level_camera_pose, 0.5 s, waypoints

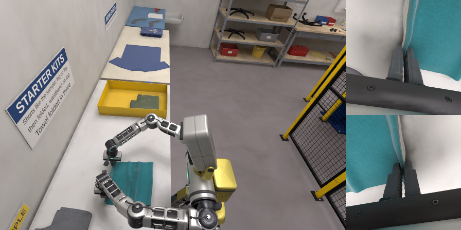R -282 1176 714, -5 100 1, -100 -4 -2, 6. L -272 1177 494, -4 100 0, 100 4 3, 4. Base. Camera 2010, 7 68 73, 99 -11 0
R430794429495600501400496498006 L432794374496600500600504503004 B500500500

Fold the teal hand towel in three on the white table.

R430782429487599501401487498007 L431782374486599499599514502000
